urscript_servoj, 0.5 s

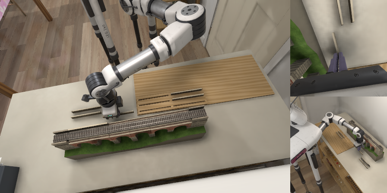R joints -11 101 95 107 81 82 18, 597 -327 39, 0 0 -100, -92 40 0, 4. Torso joints 580. Base. Camera 932 -301 670, -46 16 -87, 52 85 -12
servoj([-0.1929, 1.7668, 1.6592, 1.8741, 1.4122, 1.4248, 0.3216])
rq_move(245)
set_torso([0.580])
set_base([0.000, 0.000, 0.0000])

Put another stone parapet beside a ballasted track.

servoj([-0.3068, 1.8619, 1.5172, 1.7962, 1.2780, 1.5513, 0.4878])
rq_move(244)
set_base([0.000, 0.000, -0.0002])
